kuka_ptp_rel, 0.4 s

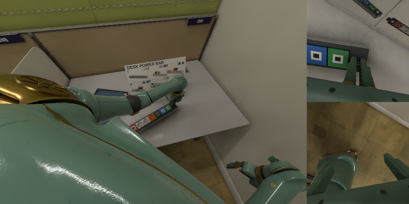R joints 5 -1 14 104 130 132 118, 358 -311 801, 0 0 -100, 0 -100 0, 110. L joints 38 9 -29 66 59 -113 126, 513 177 810, 0 0 -100, 92 -39 0, 8. Torso joints 398. Base. Head 37 56. Camera 103 43 1423, 45 34 -83, 61 -80 0

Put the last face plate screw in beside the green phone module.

L: PTP_REL {A1 0.05, A2 -0.06, A3 -0.25, A4 -0.76, A5 -0.47, A6 1.05, A7 -0.59}
L: GRIP(0.0)
